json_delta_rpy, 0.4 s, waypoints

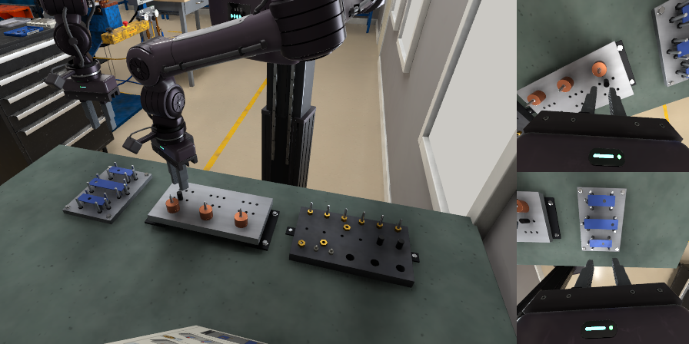R 403 -284 183, 0 0 -100, 34 -94 0, 34. L 415 -44 99, 0 0 -100, -29 -96 0, 22. Base. Camera 824 395 571, -69 -38 -61, -49 87 0

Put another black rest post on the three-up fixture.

{"right": {"position": {"x": -0.1, "y": 0.5, "z": 0.2}, "rotation": {"roll": -0.1, "pitch": 0.0, "yaw": 0.0}}, "left": {"position": {"x": -37.7, "y": 143.0, "z": 12.1}, "rotation": {"roll": 0.0, "pitch": 0.1, "yaw": 0.0}}, "base": {"forward": -0.1, "left": 0.1, "turn_left": 0.0}}
